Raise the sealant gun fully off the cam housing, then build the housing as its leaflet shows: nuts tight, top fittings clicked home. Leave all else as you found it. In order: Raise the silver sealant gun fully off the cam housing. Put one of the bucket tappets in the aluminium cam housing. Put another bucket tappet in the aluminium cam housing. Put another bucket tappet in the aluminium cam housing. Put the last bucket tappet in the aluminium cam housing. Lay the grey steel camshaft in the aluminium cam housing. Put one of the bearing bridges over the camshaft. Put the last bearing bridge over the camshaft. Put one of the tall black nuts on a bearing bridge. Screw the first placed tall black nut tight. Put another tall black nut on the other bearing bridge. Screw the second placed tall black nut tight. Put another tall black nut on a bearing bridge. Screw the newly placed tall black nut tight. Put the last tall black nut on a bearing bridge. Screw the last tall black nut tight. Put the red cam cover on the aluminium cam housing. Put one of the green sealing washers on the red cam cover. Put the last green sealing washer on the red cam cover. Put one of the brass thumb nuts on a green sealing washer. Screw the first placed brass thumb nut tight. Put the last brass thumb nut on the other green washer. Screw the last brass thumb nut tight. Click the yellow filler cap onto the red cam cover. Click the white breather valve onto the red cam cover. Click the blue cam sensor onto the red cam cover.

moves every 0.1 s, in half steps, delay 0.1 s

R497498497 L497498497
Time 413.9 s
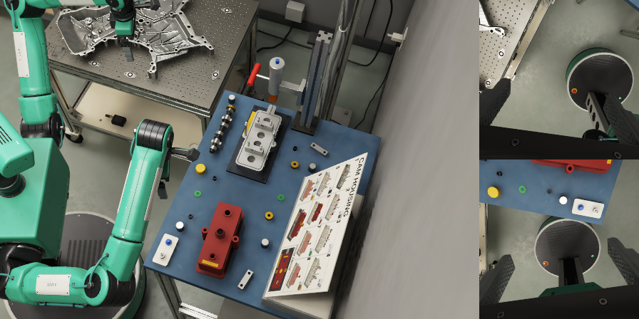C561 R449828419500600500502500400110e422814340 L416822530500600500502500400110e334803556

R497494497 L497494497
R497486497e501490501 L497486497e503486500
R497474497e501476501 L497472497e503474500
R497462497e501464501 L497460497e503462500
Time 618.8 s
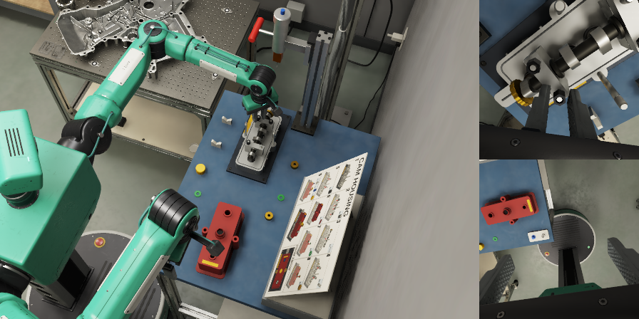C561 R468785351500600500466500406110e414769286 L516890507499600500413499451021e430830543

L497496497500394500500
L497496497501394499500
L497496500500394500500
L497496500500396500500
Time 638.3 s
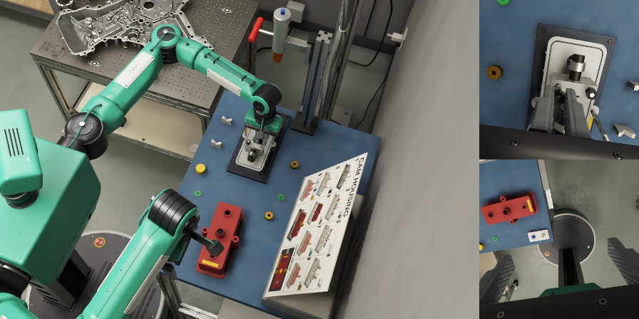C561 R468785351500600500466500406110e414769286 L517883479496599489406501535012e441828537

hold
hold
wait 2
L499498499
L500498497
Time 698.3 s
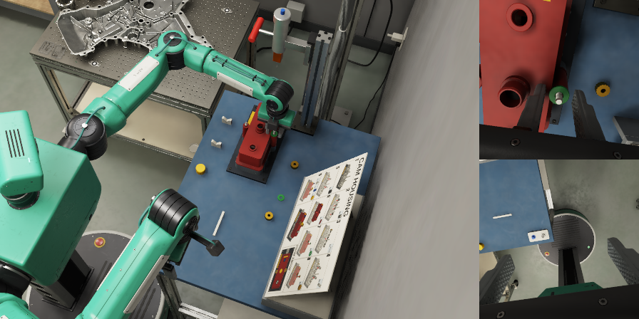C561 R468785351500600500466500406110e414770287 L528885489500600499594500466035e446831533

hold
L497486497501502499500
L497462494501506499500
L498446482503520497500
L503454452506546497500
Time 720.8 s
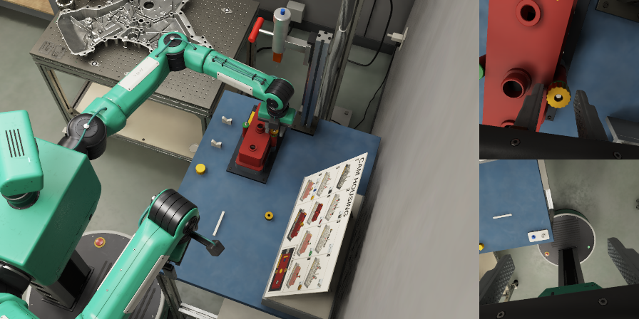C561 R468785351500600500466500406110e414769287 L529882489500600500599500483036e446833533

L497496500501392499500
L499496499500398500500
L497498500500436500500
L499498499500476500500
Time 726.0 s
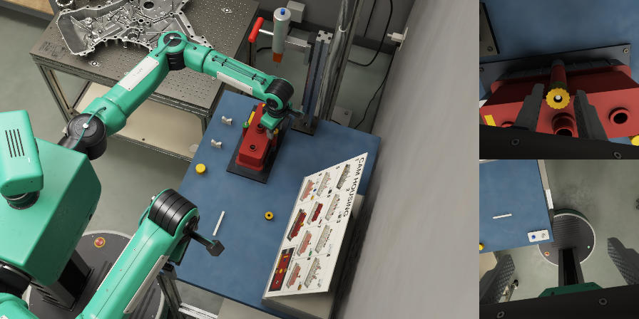C561 R468785351500600500466500406110e414769287 L528882489500600499446499416036e446832533

L499498499500392500500
L499498499500392500500
L496498499500392500500
L497496500500392500500e504494499
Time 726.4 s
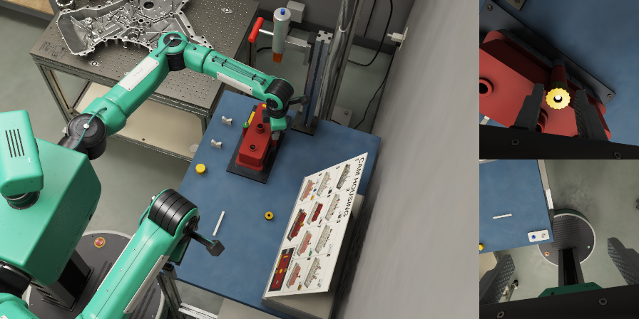C561 R468785351500600500466500406110e414769287 L528883489500600499522499402036e446833533

L497496500500390500500
L497496500500390500500
L496498499500392500500
L497498500500392500500
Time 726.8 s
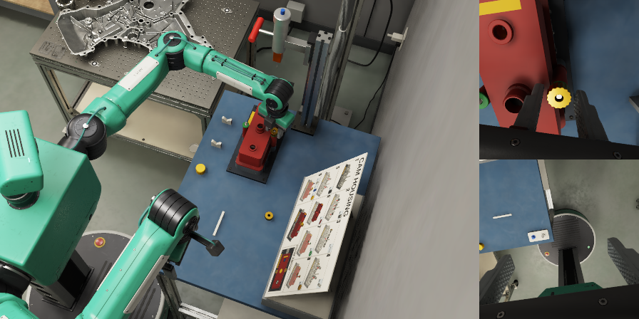C561 R468785351500600500466500406110e414769287 L528883489500600500585500447036e446832533

L497498500500392500500
L499498499500394500500
L499496499501392499500
L499496499501398499500
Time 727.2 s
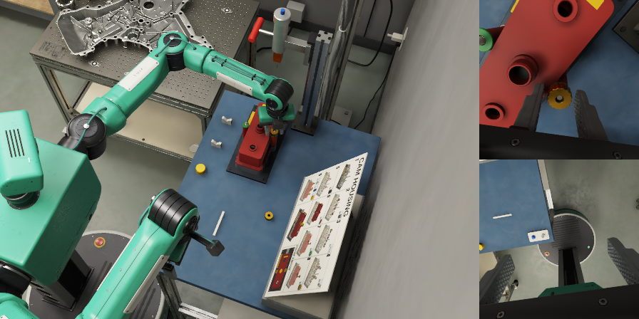C561 R468785351500600500466500406110e414769287 L528883489500600500598500522036e446833533

L497496497500436500500
L496498499500476500500
hold
hold
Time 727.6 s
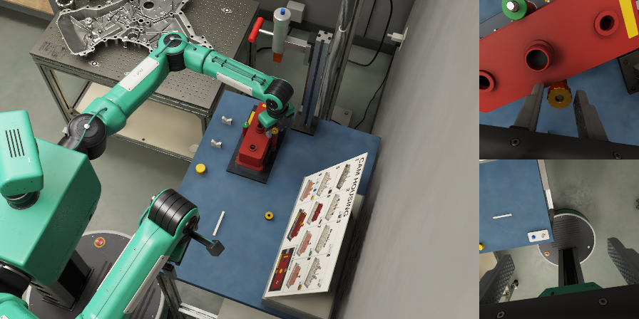C561 R468785351500600500466500406110e414769287 L528883489500600501582499557036e446833533

L499498499500544500464e506494497
L497498497500588500500
L497496497500608500500
L496496499500608500500
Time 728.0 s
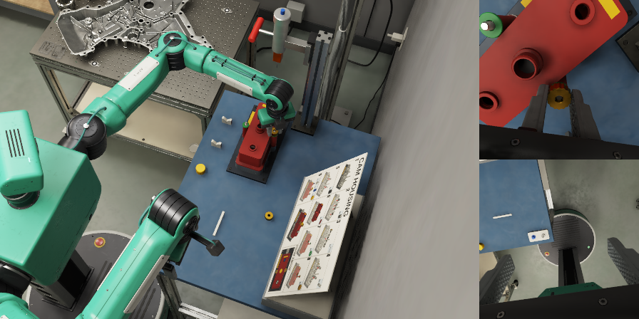C561 R468785351500600500466500406110e414769287 L528883489501600500598499521025e446832533

L497496497500608500500
L497496497500608500500
L497496497500608500500
L497496497500610500500e504494499
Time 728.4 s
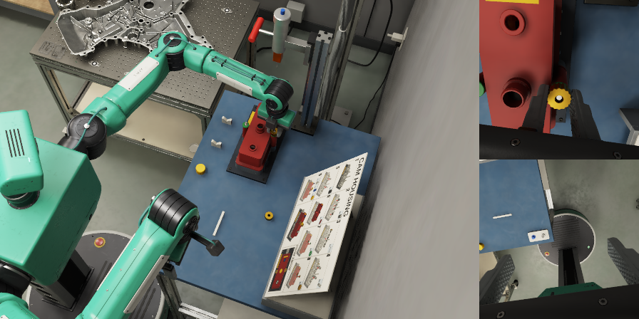C561 R468785351500600500466500406110e414769287 L528883489501600500584500446025e446833533

L497496497500610500500
L497496497500608500500
L497496497499608501500
L497496497499608501500
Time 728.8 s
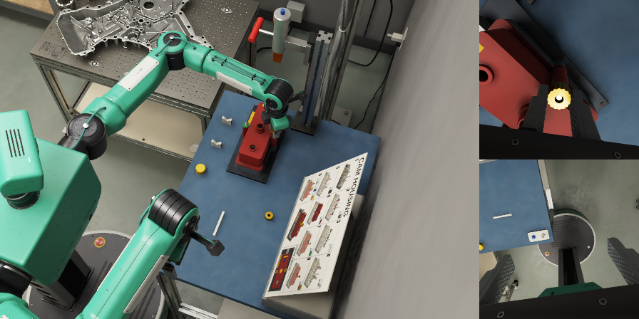C561 R468785351500600500466500406110e414770287 L528883489500600500521500402025e446832534

L497496497500610500500
L497496497500608500500
L497496497500610500500
L496496496500608500500
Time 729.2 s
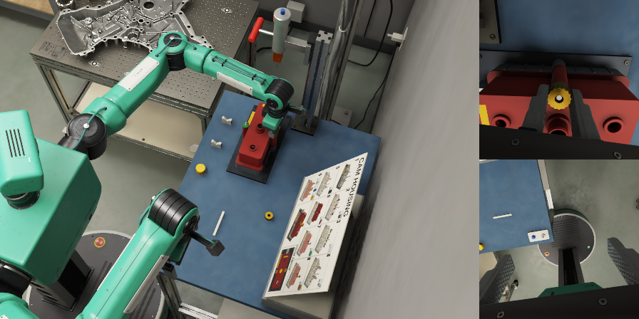C561 R468785351500600500466500406110e414770287 L528883489500600500445499416025e446833533

L497496497500608500500e506496497
L497496497500608500500
L497496497500608500500
L497496497500610500500
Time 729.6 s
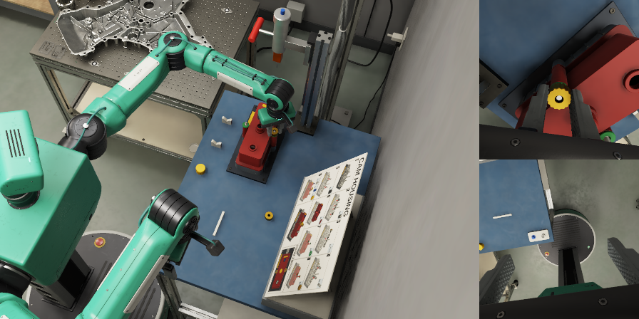C561 R468785351500600500466500406110e414770287 L528883489499600500402499479025e446832533

L497496497500608500500
L497496497500608500500
L496496496500608500500
L496496496500608500500e506496497
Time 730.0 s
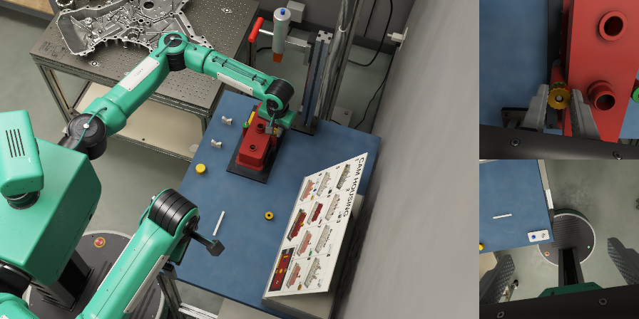C561 R468785351500600500466500406110e413770287 L528883489500600500416500555025e446833533

L496496496500608500500
L496496496500608500500
L496496496500608500500
L497496497500602500500
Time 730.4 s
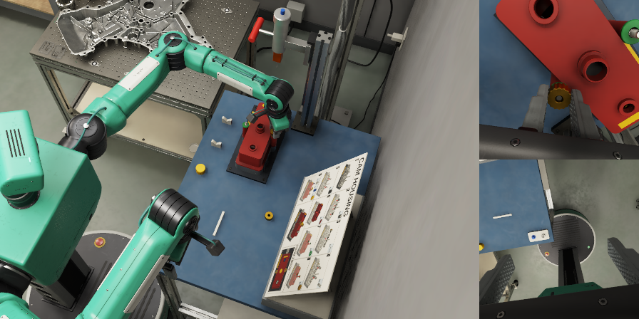C561 R468785351500600500466500406110e413770287 L528883489500600501479499598025e446832533

L496496496500564500500
L494496497500518500514
L494496497500462500511
L496496499500416500500e506496497
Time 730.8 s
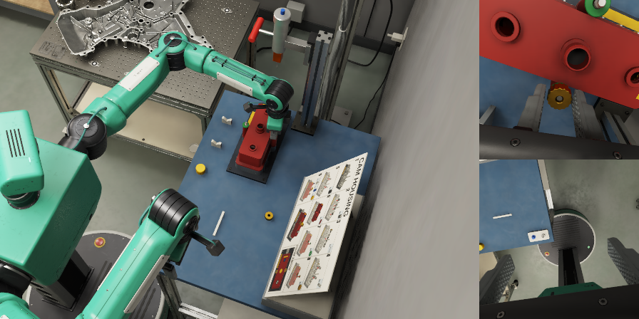C561 R468785351500600500466500406110e413770287 L528883489500600500513500599039e446833533

L497498500500394500500
L500498500500390500500
L497498500500392500500
L499496499500392500500
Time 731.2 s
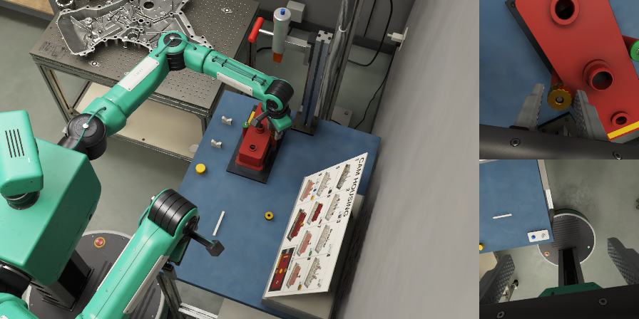C561 R468785351500600500466500406110e414770287 L528883489500600500443500582036e446832533

L496496499500390500500
L496498499501392501500
L497498500501394501500e506496497
L499498499500392500500
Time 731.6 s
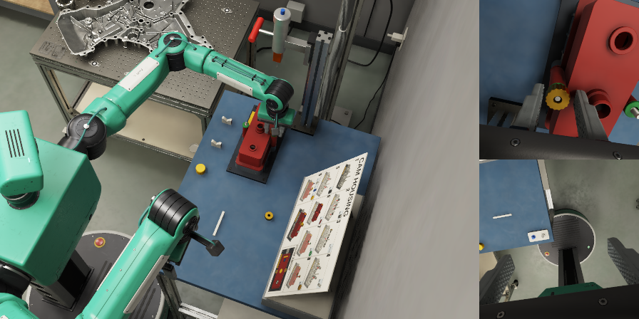C561 R468785351500600500466500406110e414770287 L528883489499600500401499517036e446833533

L499496499500392500500
L496496499500392500500
L497496497500392500500
L499496499500392500500
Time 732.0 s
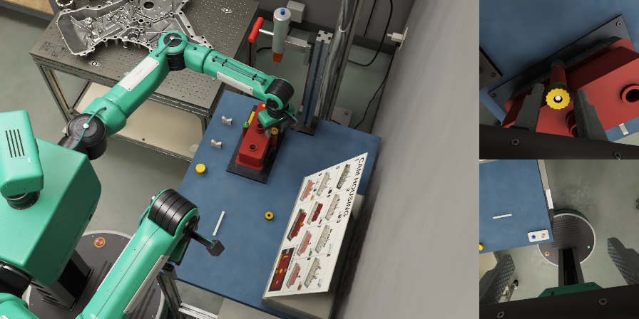C561 R468785351500600500466500406110e414770287 L528883489499600499418499442036e446832533

L499498499500392500500
L497498500500390500500e504494499
L497498500500392500500
L499496499500392500500
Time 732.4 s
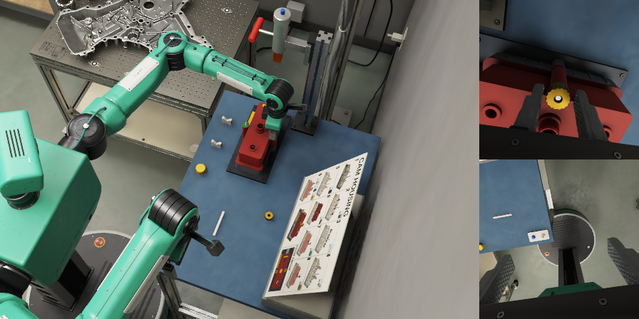C561 R468785351500600500466500406110e414770287 L528883489500600499483499401036e446832533

L496498499500392500500
L496496499500392500500
L497496500500392500500
L499498499500394500500
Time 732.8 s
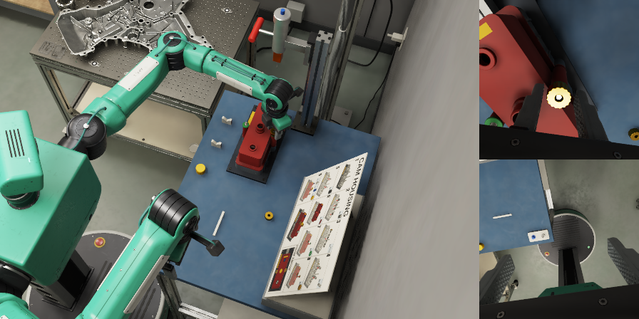C561 R468785351500600500466500406110e414769287 L528883489500600499557499418036e446832534

L499498499500392500500
L497498497500392500500
L497498497500392500500e506496497
L499498499500392500500
